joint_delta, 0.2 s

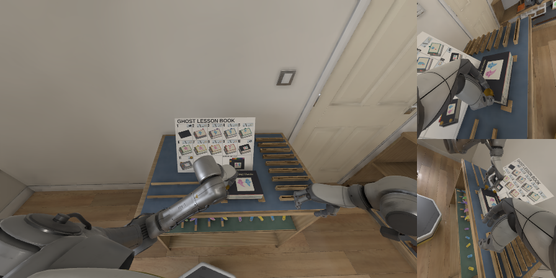R joints 14 69 -23 138 81 -63 -18, 443 -256 938, 0 0 -100, 29 96 0, 41, tips 14 22 134, 26 79 135, 7 79 135, -11 44 71. L joints 14 13 -40 131 9 -96 21, 475 45 885, 0 0 -100, -85 53 0, 11, tips 15 -31 134, 17 -67 136, 7 -48 70, -11 -46 62. Torso joints 758. Base. Head 18 41. Camera 134 24 1464, 71 23 -66, 31 -95 0

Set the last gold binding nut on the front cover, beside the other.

R500500500500500500500499t500500500i500500500r500500500 L498500499499499504500489t500493498i501506499m500500500r500500500 B500500500 E500500
